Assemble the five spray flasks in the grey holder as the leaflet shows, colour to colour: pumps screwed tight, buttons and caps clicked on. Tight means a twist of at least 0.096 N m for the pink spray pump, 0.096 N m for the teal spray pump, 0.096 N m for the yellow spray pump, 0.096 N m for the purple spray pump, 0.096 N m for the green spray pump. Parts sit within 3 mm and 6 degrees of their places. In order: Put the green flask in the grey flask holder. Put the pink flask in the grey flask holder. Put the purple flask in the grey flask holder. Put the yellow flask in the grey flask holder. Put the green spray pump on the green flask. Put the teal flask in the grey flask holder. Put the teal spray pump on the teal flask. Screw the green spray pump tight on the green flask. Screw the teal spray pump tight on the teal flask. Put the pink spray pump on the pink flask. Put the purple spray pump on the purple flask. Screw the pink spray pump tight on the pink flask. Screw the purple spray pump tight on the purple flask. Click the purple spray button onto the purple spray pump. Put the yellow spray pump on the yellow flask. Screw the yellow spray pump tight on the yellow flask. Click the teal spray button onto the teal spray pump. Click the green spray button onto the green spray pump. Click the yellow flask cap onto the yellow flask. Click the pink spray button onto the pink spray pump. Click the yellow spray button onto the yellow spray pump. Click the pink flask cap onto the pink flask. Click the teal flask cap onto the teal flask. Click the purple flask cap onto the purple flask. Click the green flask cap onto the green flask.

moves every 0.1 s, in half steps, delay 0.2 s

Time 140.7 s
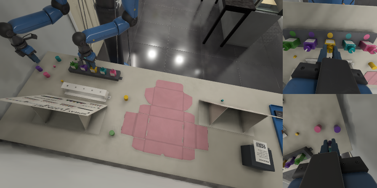C564 R335682395500600499410501543013e384626458 L425687391500600500594500467022e490626437

hold
hold
L500500500500494500500
L500500500500468500500
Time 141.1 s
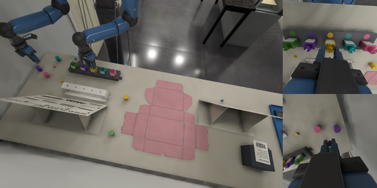C564 R335682395500600499410501543013e384626458 L425687391500600500594500467030e490626437

L500500500500436500500
L500500500500410500500
L500498500500392500500
L500498500500384500500
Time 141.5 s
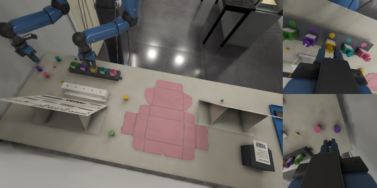C564 R335682395500600499410501543013e384626458 L425688391500600500599500510030e490626437

L500500500500382500500
L500500500500382500500
L500500500500382500500
L500500500500382500500
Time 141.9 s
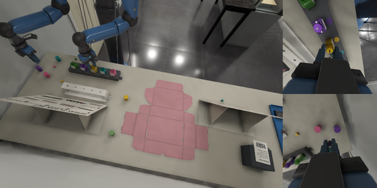C564 R335682395500600499410501543013e384626458 L425688391500600500555500584030e490626437

L500500500500382500500
L500498500500382500500
L500498500500382500500
L500500500500382500500
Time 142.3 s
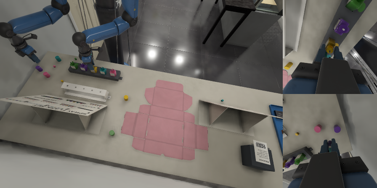C564 R335682395500600499410501543013e384626458 L425688391500600500469500595030e490626437

L501500502500382500500
L501500502500382500500
L500500500500382500500
L500500500500382500500
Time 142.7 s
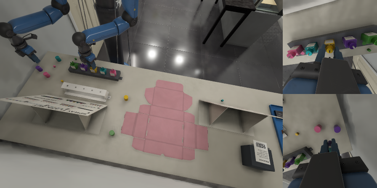C564 R335682395500600499410501543013e384626458 L425688391500600500406500535030e490626437

L500500500500382500500
L500500500500382500500
L500498500500382500500
L500498500500384500500
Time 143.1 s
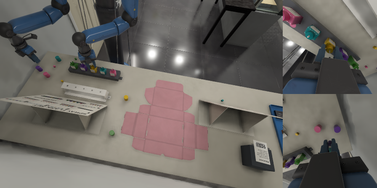C564 R335682395500600499410501543013e384626458 L425688391500600500414501448030e490626437

L500500500500386500500
L500500500500398500500
L500500500500420500481
L500500500498456501500
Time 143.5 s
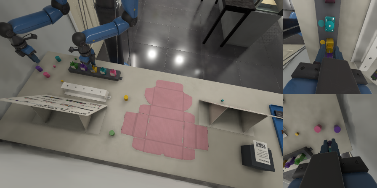C564 R335682395500600499410501543013e384626458 L425688391500600501482501402030e489626437

L500500500498486501500
L501498502500498500500
hold
L500500500
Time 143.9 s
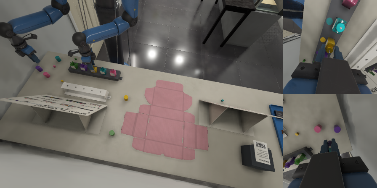C564 R335682395500600499410501543013e384626458 L425687391500600500502500400022e490626437

L500500500500506500500
L500500500500532500500
L500500500500564500500
L500500500500592500500
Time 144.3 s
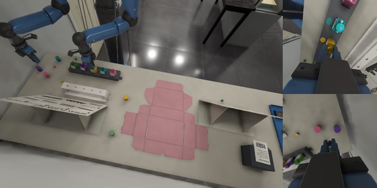C564 R335682395500600499410501543013e384626458 L425688391500600500491500400021e490626437

L500500500500610500500
L500500500500616500500
L500500500500616500500
L500500500500618500500
